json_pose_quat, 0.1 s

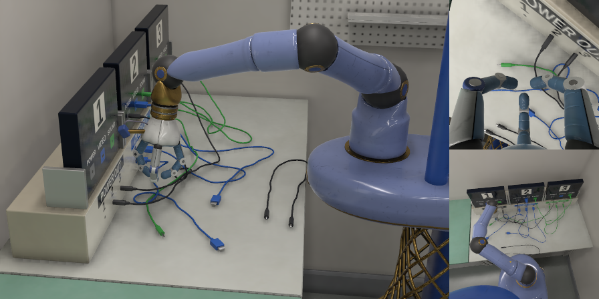R 577 215 909, 12 14 -98, 5 -99 -13, 24, tips 0 -20 133, 17 10 133, -17 10 132. Base. Camera 265 1606 1645, 10 -90 -42, -99 -11 1
{"arm": {"position": [0.577, 0.215, 0.909], "rotation": [0.067, -0.995, -0.022, -0.063], "gripper": 0.024, "thumb": [0.000, -0.020, 0.133], "index": [0.017, 0.010, 0.133], "middle": [-0.017, 0.010, 0.132]}, "base": [0.000, 0.000, 0.000]}

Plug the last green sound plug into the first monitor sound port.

{"arm": {"position": [0.574, 0.236, 0.897], "rotation": [0.076, -0.992, -0.096, -0.028], "index": [0.018, 0.010, 0.133], "middle": [-0.017, 0.010, 0.133]}}
